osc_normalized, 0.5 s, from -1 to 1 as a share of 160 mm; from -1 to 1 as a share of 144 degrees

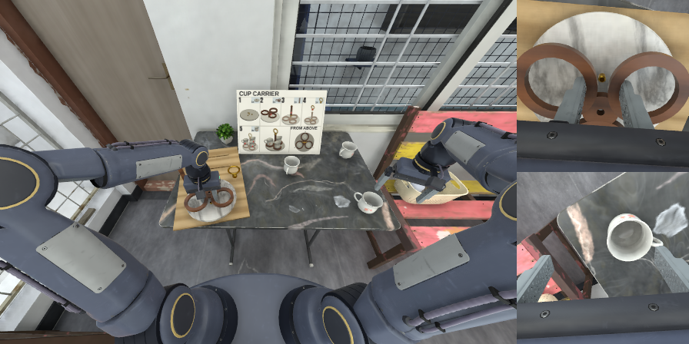R 372 -455 436, 0 0 -100, 42 91 0, 110. L 409 184 350, 0 0 -100, -18 98 0, 36. Base. Head 0 48. Camera 51 -1 897, 67 0 -75, 0 -100 0

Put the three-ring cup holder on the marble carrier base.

[0.000, 0.000, 0.000, 0.000, 0.000, 0.000, -1.00, -0.001, -0.010, -0.074, 0.000, 0.000, 0.000, 0.51, 0.000, 0.000, 0.000, 0.000, 0.000]
